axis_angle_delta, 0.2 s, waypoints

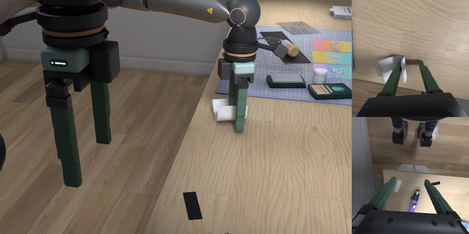R 348 -2 950, 0 0 -100, 0 100 0, 80. L 479 440 777, 0 -2 -100, 36 -93 2, 45. Camera 548 -410 1231, -20 86 -47, 97 22 -1

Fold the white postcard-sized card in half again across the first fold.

right position: 0.0 0.0 0.0
left position: -0.1 0.4 -0.1; rotation: 0.93 0.37 -0.08 2.1; gripper: 4.6
